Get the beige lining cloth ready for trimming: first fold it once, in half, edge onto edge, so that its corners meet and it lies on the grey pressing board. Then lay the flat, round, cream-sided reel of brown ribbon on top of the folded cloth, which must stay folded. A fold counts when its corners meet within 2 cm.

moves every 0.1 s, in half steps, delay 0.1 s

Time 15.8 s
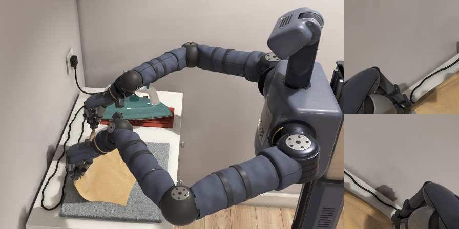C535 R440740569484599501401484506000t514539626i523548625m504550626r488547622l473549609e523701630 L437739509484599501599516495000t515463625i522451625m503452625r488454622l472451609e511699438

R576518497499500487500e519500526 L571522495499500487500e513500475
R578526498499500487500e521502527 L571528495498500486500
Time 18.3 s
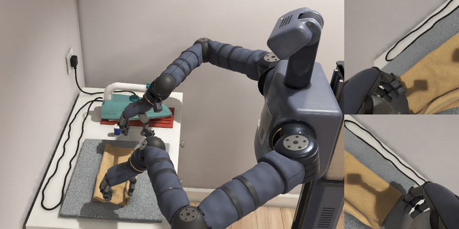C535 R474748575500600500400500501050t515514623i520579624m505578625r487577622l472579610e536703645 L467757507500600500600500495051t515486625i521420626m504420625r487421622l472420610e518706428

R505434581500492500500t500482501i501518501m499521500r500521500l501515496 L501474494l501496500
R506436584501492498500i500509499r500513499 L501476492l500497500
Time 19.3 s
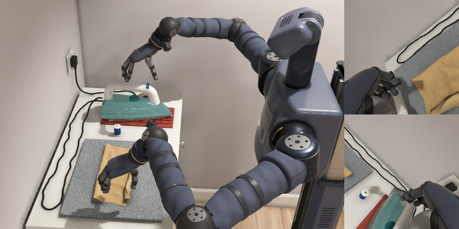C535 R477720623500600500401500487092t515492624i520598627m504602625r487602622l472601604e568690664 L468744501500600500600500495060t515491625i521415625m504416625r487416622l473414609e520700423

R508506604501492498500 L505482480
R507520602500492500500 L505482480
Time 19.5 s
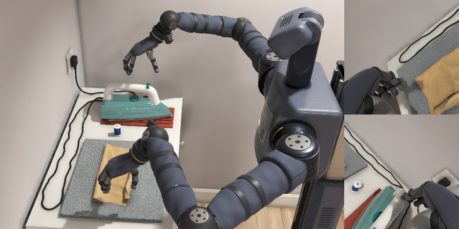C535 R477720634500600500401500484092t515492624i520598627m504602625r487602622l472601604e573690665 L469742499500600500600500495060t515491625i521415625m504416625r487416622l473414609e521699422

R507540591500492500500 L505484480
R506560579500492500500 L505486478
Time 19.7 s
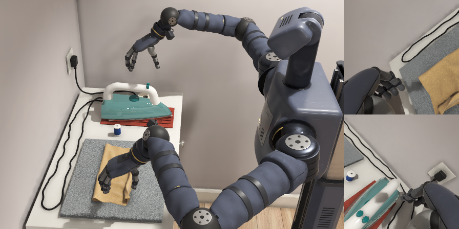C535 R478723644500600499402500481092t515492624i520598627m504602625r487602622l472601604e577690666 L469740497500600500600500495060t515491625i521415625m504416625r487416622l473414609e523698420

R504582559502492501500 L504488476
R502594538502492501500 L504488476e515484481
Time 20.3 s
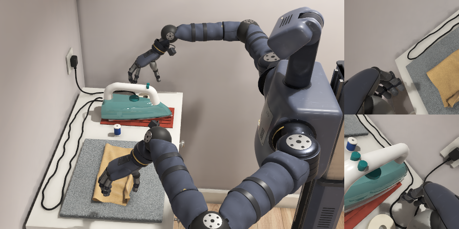C535 R479749658501600500404500473092t515492624i520598627m504602625r487602622l472601604e581693667 L470737490500600500600500495060t515491625i521415625m504416625r487416622l473414609e527695415

R500530500500498500500
hold
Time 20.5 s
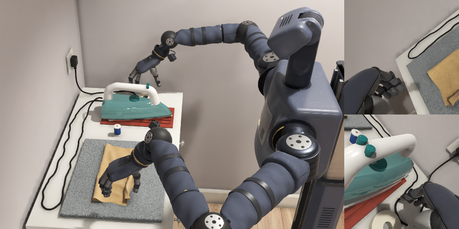C535 R479755658501600500404501471092t515492624i520598627m504602625r487602622l472601604e580694667 L471737489500600500600500495060t515491625i521415625m504416625r487416622l473414609e528695414

hold
hold
hold
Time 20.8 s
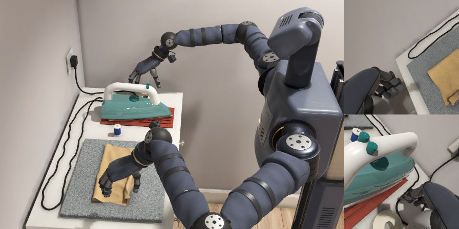C535 R479755658501600500404501471092t515492624i520598627m504602625r487602622l472601604e580694666 L471737489500600500600500495060t515491625i521415625m504416625r487416622l473414609e528695414

R503520503500494500500t500504500i501503499m500496500r500497500
R506542507500488500500i501502499l500499501
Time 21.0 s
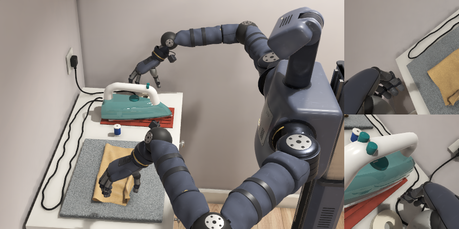C535 R479755658501600500404501471092t515492624i520598627m504601625r487602622l472601604e580694666 L471737489500600500600500495060t515491625i521415625m504416625r487416622l473414609e528695414

R506552505500488500500r500497500
R503550503499492502500l500498501
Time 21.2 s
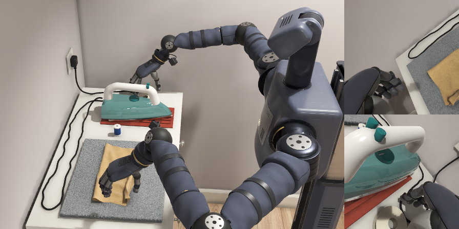C535 R480761659501600500406501466086t515496625i521596627m504598625r487599621l472601604e579695666 L471737489500600500600500495060t515491625i521415625m504416625r487416622l473414609e528695414

R502540501500496500500i500504498
R502528501500498500500i500504498
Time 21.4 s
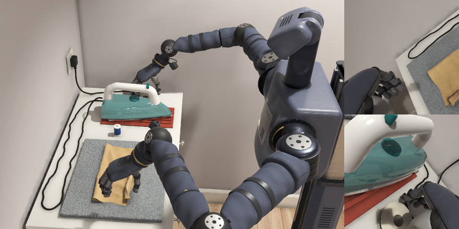C535 R480766659500600500407500463085t515496624i521595627m504598625r487599621l473598606e578697666 L471737490500600500600500495060t515491625i521415625m504416625r487416622l473414609e528695414

R500514500t500502500i500507498
Rt500507501i500505499m500498500
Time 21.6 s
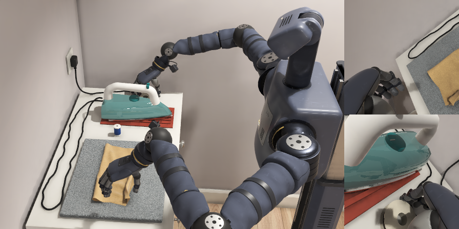C535 R480769659500600500407500463085t515496624i521595627m504598625r487599621l473597606e578698666 L471737489500600500600500495060t515491625i521415625m504416625r487416622l473414609e528695414

Rt500499500i500503498m500500501
Rt500501500m500496500r500496500l500498501
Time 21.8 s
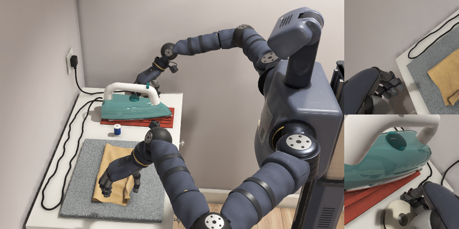C535 R480769659500600500407500463083t515500625i521599626m504597625r487598621l473597606e577698666 L471737489500600500600500495060t515491625i521415625m504416625r487416622l473414609e528695414

Rt500502499i500498499m500495500r500495500l500495502
Ri500496500r500495500
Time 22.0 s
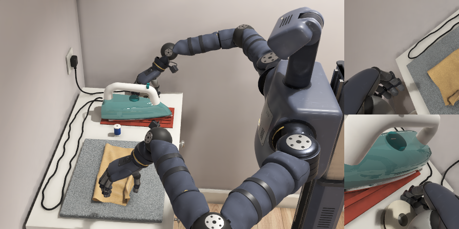C535 R480769659500600500407500463083t515499625i521598625m504595625r487596621l473596606e577698666 L471737489500600500600500495060t515491625i521415625m504416625r487416622l473414609e528695414

Rt500504500i500495500m500495500r500495500
Rt500506500i500495500m500495500r500495500l500494501
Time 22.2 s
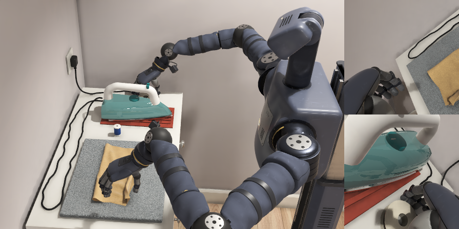C535 R480769659500600500407500463077t516502624i521596626m504592625r487593621l473593608e577698666 L471737489500600500600500495060t515491625i521415625m504416625r487416622l473414609e528695414

Rt500506500i500496500m500495500r500495500l500491501
Ri500495500m500495500r500495500
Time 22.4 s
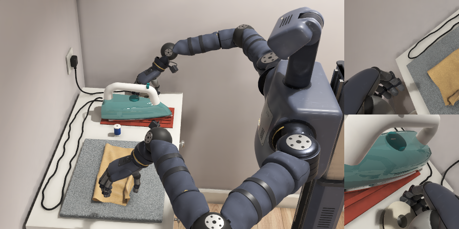C535 R480769659500600500407500463071t515505624i521592625m504589625r487590621l473589609e577698666 L471737489500600500600500495060t515491625i521415625m504416625r487416622l473414609e528695414

Rt499500500i500495500m500499500r500495500l500494500
Ri500496500r500495500l500494500
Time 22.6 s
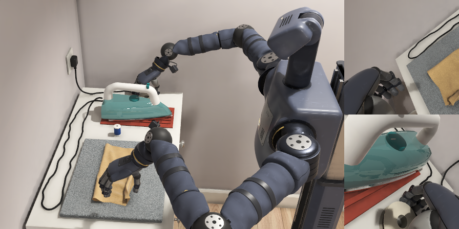C535 R480769659500600500407500463067t516506624i521590625m504588625r488587621l473584609e577698666 L471737489500600500600500495060t515491625i521415625m504416625r487416622l473414609e528695414

Ri500495500r500495500l500494500
Ri500495500r500495500l500494500
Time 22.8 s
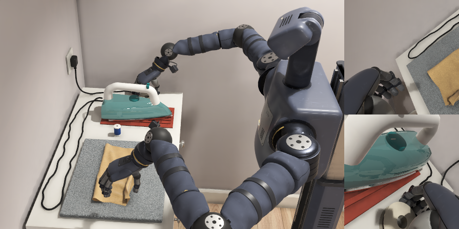C535 R480769659500600500407500463067t515505624i521587625m504588625r488584621l473580609e577698666 L471737489500600500600500495060t515491625i521415625m504416625r487416622l473414609e528695414

Ri501500500r500495500l500494500
Rt501507500i500499500m500499500r500501500l500507500
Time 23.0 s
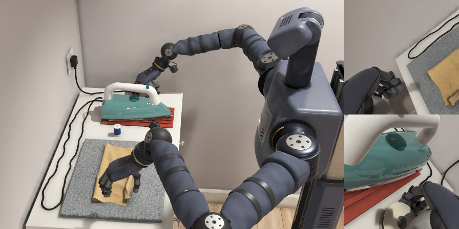C535 R480769659500600500407500463067t515505624i521585625m504588625r488581621l473576609e577698666 L471737489500600500600500495060t515491625i521415625m504416625r487416622l473414609e528695414

Rt501513500i500497500m500497500
Rt501517500i499493500m500496500r500501500
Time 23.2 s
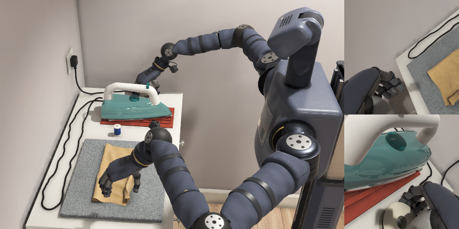C535 R480769659500600500407500463066t515506624i521586625m504588625r487582622l472579609e577698666 L471737489500600500600500495060t515491625i521415625m504416625r487416622l473414609e528695414

Rt500514500i500492500r500498500
Rt500514499i500490499m500493499l500499500
hold
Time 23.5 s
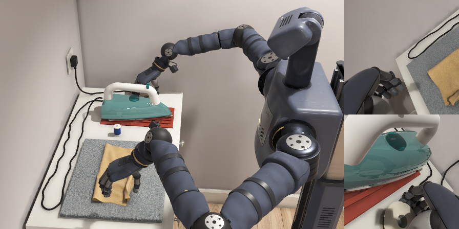C535 R480769659500600500407500463063t515509625i521586625m504588625r487582622l473584609e577698666 L471737489500600500600500495060t515491625i521415625m504416625r487416622l473414609e528695414

Rt500514499i499490500
R500498500t500515499i499492500m500495500r500498500
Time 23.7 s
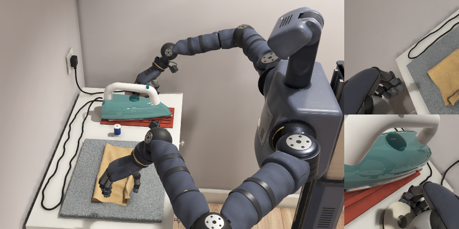C535 R480769659500600500407500463063t515508625i522585625m504587625r487582622l473583609e577698666 L471737489500600500600500495060t515491625i521415625m504416625r487416622l473414609e528695414

R500480500
R500458500
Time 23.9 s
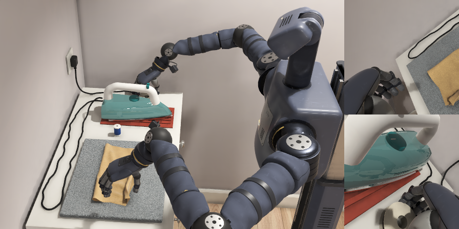C535 R480769659500600500407500463063t515508624i521585625m504586625r487581622l473583609e577698666 L471737489500600500600500495060t515491625i521415625m504416625r487416622l473414609e528695414

R501436498
R502420496
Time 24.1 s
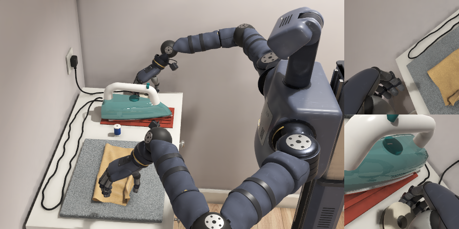C535 R480764659500600500407500463063t515508624i521585625m504587625r487581622l473583609e578697666 L471737490500600500600500495060t515491625i521415625m504416625r487416622l473414609e528695414

R499404493
R498400490
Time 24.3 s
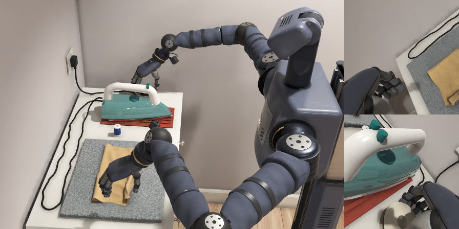C535 R480756659500600500407500463063t515508624i521585625m504587625r487581622l473583609e580695666 L471737489500600500600500495060t515491625i521415625m504416625r487416622l473414609e528695414

R498398486
R496400480
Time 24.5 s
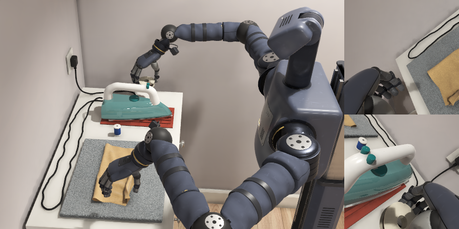C535 R480745657500600500407500463063t515508624i521585625m504587625r487581622l473583609e581693667 L471737489500600500600500495060t515491625i521415625m504416625r487416622l473414609e528695414

R491408461
R487420441
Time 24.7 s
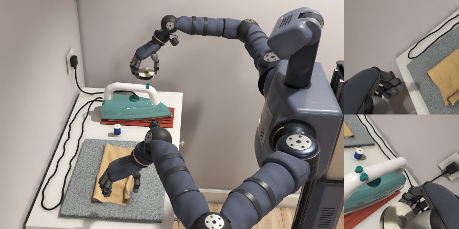C535 R480734656500600500407500463063t515508624i521585625m504587625r487581622l473583609e580692667 L471737489500600500600500495060t515491625i521415625m504416625r487416622l473414609e528695414

R484442423500496500500e468490494 Le501500498
R482464409500492500500e463492494
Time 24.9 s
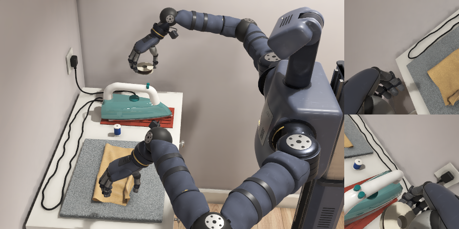C535 R478726650500600500407500463063t515508624i521585625m504587625r487581622l473583609e578691666 L471737490500600500600500495060t515491625i521415625m504416625r487416622l473414609e528695414

R481486401500490500500e460498491
R480498399500490500500e455502488
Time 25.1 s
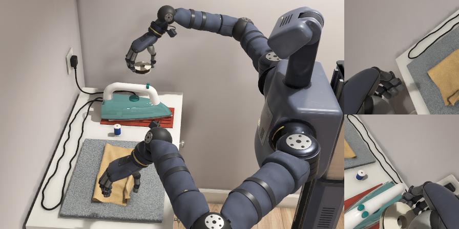C535 R477721640500600500408500460063t515508624i521585625m504587625r487581622l473583609e574690665 L471737489500600500600500495060t515491625i521415625m504416625r487416622l473414609e528695414

R480506399498488499500e451500487
R480512399498488499500e448502483
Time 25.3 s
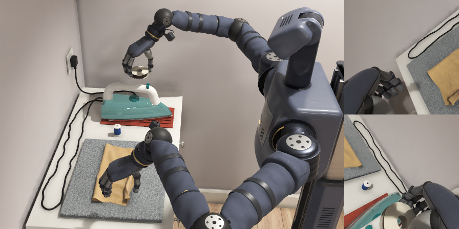C535 R474721629500600500410500457063t515508624i521585625m504587625r487581622l473583609e569691664 L471737489500600500600500495060t515491625i521415625m504416625r487416622l473414609e528695414

R480516399500490500500e446510478
R480520399500490500500e446510478
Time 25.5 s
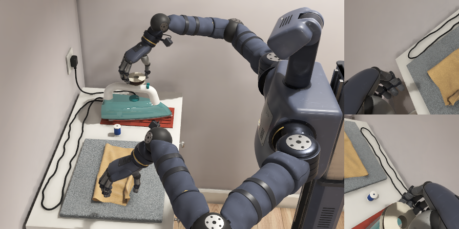C535 R472722618501600500412501453063t515508624i521585625m504587625r487581622l473583609e563691662 L471737489500600500600500495060t515491625i521415625m504416625r487416622l473414609e528695414

R481524401499490502500
R483526402499490502500
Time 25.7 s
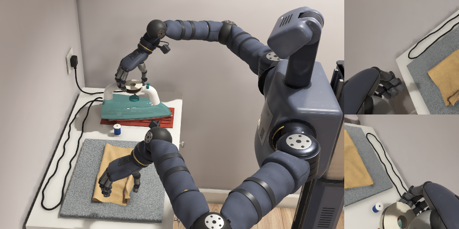C535 R470724607501600500413501450063t515508624i521585625m504587625r487581622l473583609e557692660 L471736489500600500600500495060t515491625i521415625m504416625r487416622l473414609e528695414

R483528402500490500500
R481530401500488500500t499515499i500492500
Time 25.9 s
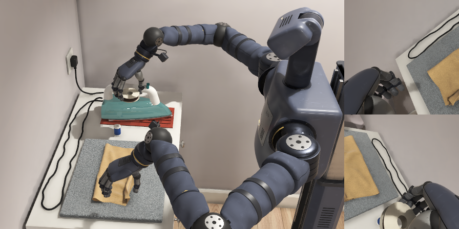C535 R468727597500600500415500447063t515508624i521585625m504587625r487581622l473583609e551693657 L471737489500600500600500495060t515491625i521415625m504416625r487416622l473414609e528695414

R480530403500488500500
R480530403500490500500e444512455
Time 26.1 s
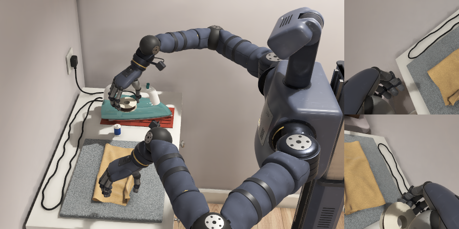C535 R466730586500600500418501443063t515508624i521585625m504587625r487581622l473583609e544695652 L471737489500600500600500495060t515491625i521415625m504416625r487416622l473414609e528695414

R483528402499490502500e445510451
R483528402499490502500e444510444
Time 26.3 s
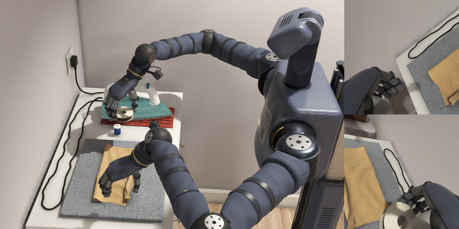C535 R464734576501600500420501440063t514508624i521585626m504587625r487581622l473583609e538696647 L471737489500600500600500495060t515491625i521415625m504416625r487416622l473414609e528695414

R482530404500490500500e446510440
R480532403500490500500
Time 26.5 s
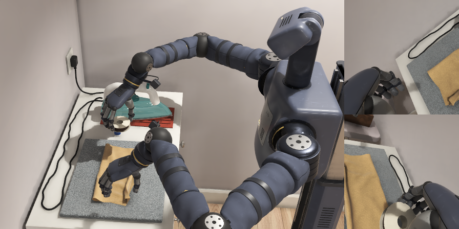C535 R462737565500600500422500437063t514508624i521585626m504587625r487581622l473583609e532697641 L471737489500600500600500495060t515491625i521415625m504416625r487416622l473414609e528695414

R482532404499490502500
R483536407499490502500
